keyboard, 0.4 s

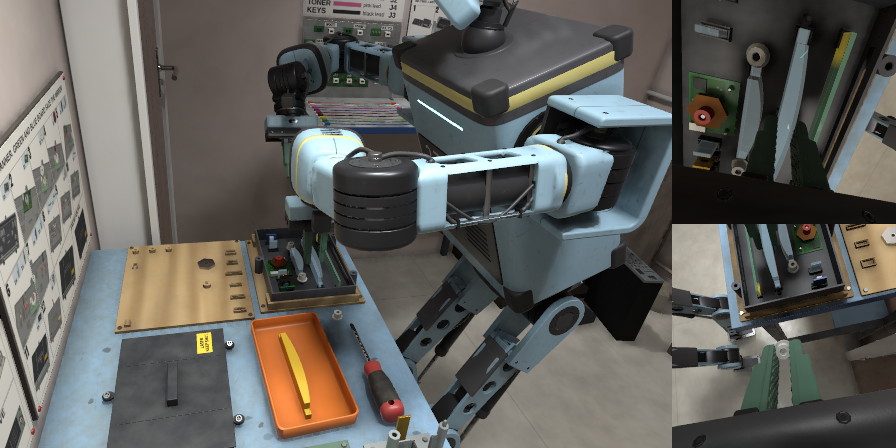R -53 429 996, 14 82 -56, -96 -1 -26, 12. L 3 516 802, 1 100 0, 96 -1 27, 14. Base. Camera 1399, 4 48 88, 100 -9 0

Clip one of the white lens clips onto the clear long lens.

R> x12 L> f4 x14
